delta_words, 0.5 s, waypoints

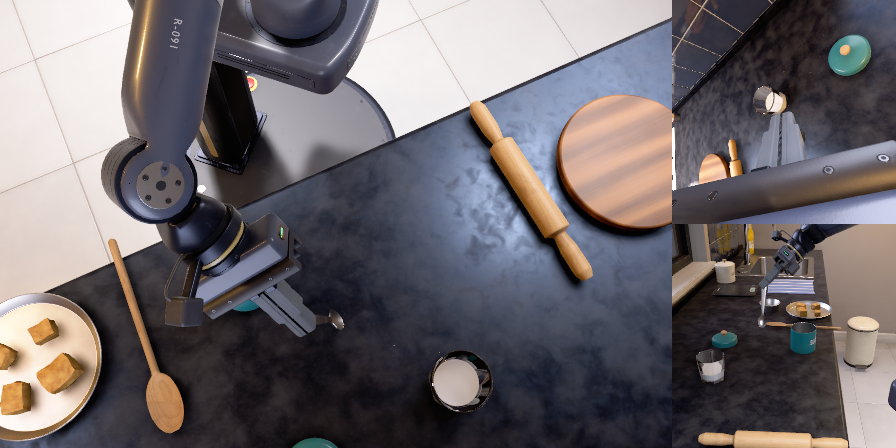R -36 657 98, 57 68 -46, -82 45 -36, 1. Camera 899, 0 95 30, 100 0 0

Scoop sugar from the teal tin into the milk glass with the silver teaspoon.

R left 129 down 14 away 69 tipnear 2 cw 6 tipleft 7 close 1
